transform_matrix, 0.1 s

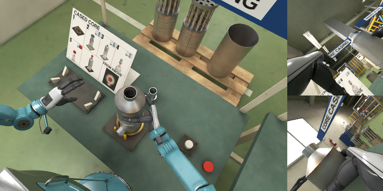R 468 107 267, -27 96 3, 96 27 1, 96, tips 14 -15 121, 20 113 119, 3 113 122. L 388 325 249, 85 -19 -49, -46 16 -87, 96, tips 15 12 123, 21 -106 124, 4 -106 126. Base. Camera 245 -71 956, 38 22 -90, 60 -80 6
right matrix: -0.001 0.964 -0.267 0.468 -0.035 0.266 0.963 0.107 0.999 0.010 0.033 0.267; gripper: 0.096; thumb: 0.014 -0.015 0.121; index: 0.020 0.113 0.119; middle: 0.003 0.113 0.122
left matrix: -0.244 -0.461 0.853 0.388 -0.968 0.163 -0.189 0.325 -0.052 -0.872 -0.487 0.249; gripper: 0.096; thumb: 0.015 0.012 0.123; index: 0.021 -0.106 0.124; middle: 0.004 -0.106 0.126
base: 0.000 0.000 0.000

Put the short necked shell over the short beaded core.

right matrix: -0.001 0.964 -0.266 0.468 -0.034 0.266 0.963 0.107 0.999 0.010 0.033 0.266; thumb: 0.015 0.010 0.125; index: 0.020 0.095 0.125; middle: 0.005 0.099 0.125
left matrix: -0.244 -0.461 0.853 0.387 -0.968 0.163 -0.189 0.325 -0.052 -0.872 -0.486 0.250
